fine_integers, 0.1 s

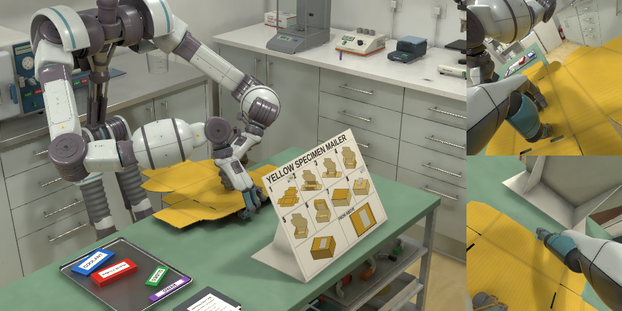R 722 -64 905, -26 -4 -96, 96 -4 -26, 0, tips 83 118 99, 33 102 130, 6 106 138. L 616 55 908, 1 -5 -100, -4 100 -5, 40, tips 21 -28 153, 29 -89 155, 6 -87 154. Base. Camera 1962 -1328 1905, -63 65 -42, 72 69 -2
72236,-6447,90534,-21355,-20640,3325,0,8347,11800,9855,3269,10161,13017,645,10568,13777,61581,5478,90812,-703,31327,-843,4006,2132,-2756,15297,2949,-8855,15493,602,-8748,15406,0,0,0

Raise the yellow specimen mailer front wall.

71842,-6157,91327,-21352,-20699,3275,0,8311,11756,9890,3365,9825,12818,642,10554,13772,61578,5543,89879,-743,31355,-1030,4072,2221,-2685,15364,2951,-8887,15534,582,-8779,15526,-11,-19,2
